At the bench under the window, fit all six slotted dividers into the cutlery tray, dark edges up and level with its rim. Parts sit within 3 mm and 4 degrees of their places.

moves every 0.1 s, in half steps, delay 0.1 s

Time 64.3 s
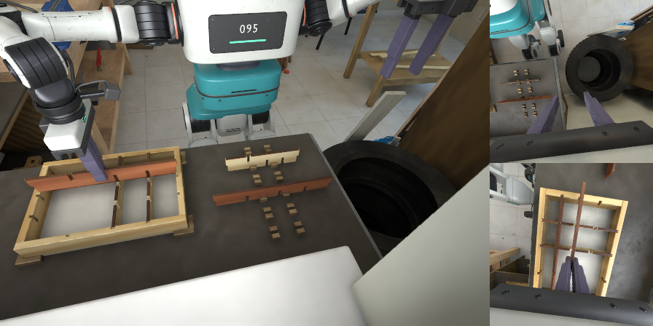C549 R427621345501600500522500403005e376564399 L590572385500600499596500527063e622532448

hold
R501502498
hold
hold
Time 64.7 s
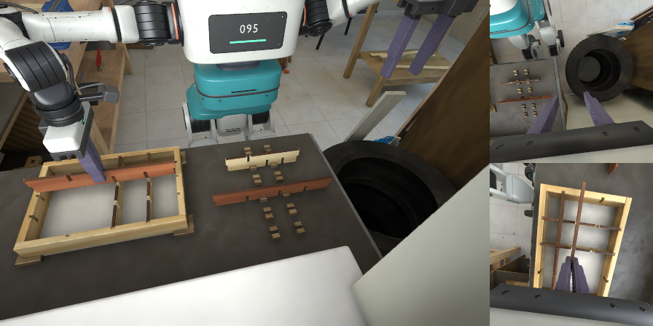C549 R427622345500600500523500403005e376565399 L590572385500600499596500527063e622532448

hold
R500500500
R501504498500498500500
R501508498
R501510498
R500510500
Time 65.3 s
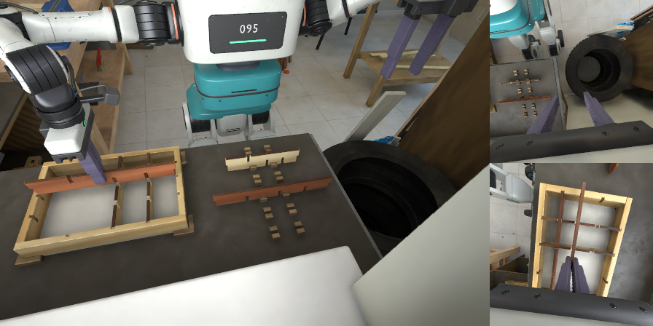C549 R427623345500600500523500403005e376565399 L590572385500600499596500527063e622532448

R500510500
R498510499
R498510499
R500510500
